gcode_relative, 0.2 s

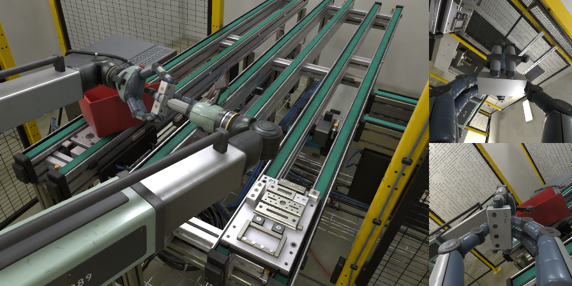R 631 -72 1165, 10 99 0, 81 -8 -58, 28, tips 0 -23 145, 12 22 146, -12 22 146. L 631 -59 1163, -25 -96 8, 57 -8 82, 67, tips 0 44 145, 12 -40 147, -12 -40 147. Camera 104 -472 1557, 70 37 -62, 49 -87 3

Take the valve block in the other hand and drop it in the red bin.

T1 G91 G1 X-0.5 Y-0.4 Z0.5 A0.0 B0.0 C0.0 S20.2
T1 M100 (thumb) 0.0 -27.1 10.9
T1 M100 (index) 0.0 19.0 7.0
T1 M100 (middle) 0.0 19.8 7.8
T2 G91 G1 X0.5 Y1.9 Z1.4 A0.0 B0.0 C0.0 S50.8
T2 M100 (thumb) 0.0 -7.4 -2.1
T2 M100 (index) 0.0 8.1 -2.3
T2 M100 (middle) 0.0 8.9 -2.2
